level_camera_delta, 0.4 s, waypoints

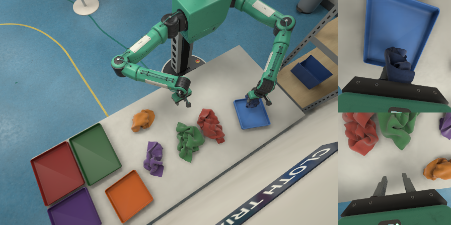R 59 1044 465, 0 100 0, -85 0 -53, 44. L 545 1148 516, -1 100 0, -98 0 -22, 24. Base. Camera 2015, -1 94 35, 100 1 0

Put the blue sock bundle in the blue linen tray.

R500500500500500500500 L512527447500507500499 B500500500
